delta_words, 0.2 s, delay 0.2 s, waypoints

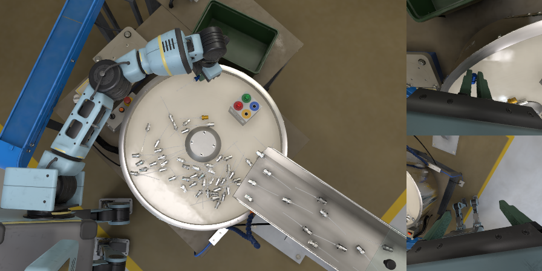R -126 759 -460, 0 100 0, -5 0 -100, 110. L -5 1026 355, -17 98 -11, 56 1 -83, 12. Base. Camera 1042, 0 99 14, 100 0 0

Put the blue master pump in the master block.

L right 8 up 45 near 5 tipaway 3 tipright 4 close 12 B500500500
